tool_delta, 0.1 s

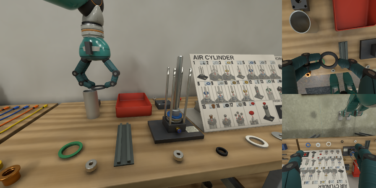R 358 -123 162, 0 100 2, -99 0 -15, 126, tips 0 -75 146, 12 74 147, -12 74 147. L -138 85 346, 0 100 0, 100 0 -5, 38, tips 0 28 130, 12 -26 131, -12 -27 131. Base. Head -9 17. Camera 239, 0 30 96, 100 0 0

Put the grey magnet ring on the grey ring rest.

R500500500 L493532520500500500485t500496499i500502499m500503499 B500500500 E500500
